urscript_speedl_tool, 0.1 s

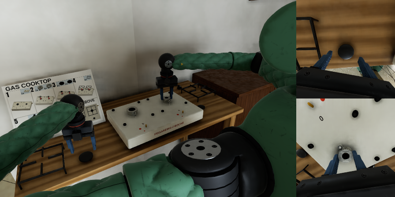R 81 510 960, -1 100 1, -98 -1 -17, 42. L -299 552 609, 0 100 0, 98 0 18, 80. Camera 1408, -2 47 88, 100 5 0

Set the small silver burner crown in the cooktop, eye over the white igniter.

speedl(in_tool([-0.004, 0.001, 0.006, 0.00, 0.00, 0.00]), a=5) # right
rq_move(181) # right
speedl(in_tool([0.000, 0.000, 0.000, 0.00, 0.00, 0.00]), a=5) # left
rq_move(70) # left
